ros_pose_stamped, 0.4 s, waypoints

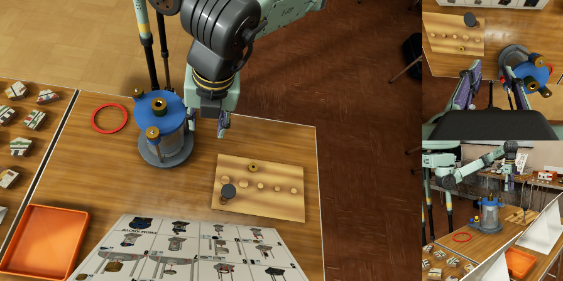R 642 140 1027, 0 0 -100, 3 -100 0, 46. Base. Camera 883 134 1457, -43 4 -90, -8 99 8
pose: {position: {x: 0.6419, y: 0.1402, z: 1.0266}, orientation: {x: -1.000, y: -0.015, z: -0.002, w: 0.002}}
gripper: {position: 0.0457}
base: {forward: 0.0000, left: 0.0000, turn_left: 0.000}

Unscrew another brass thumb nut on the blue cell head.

pose: {position: {x: 0.6480, y: 0.0629, z: 1.0262}, orientation: {x: -0.976, y: 0.217, z: -0.001, w: 0.002}}
base: {forward: -0.0001, left: 0.0000, turn_left: 0.000}
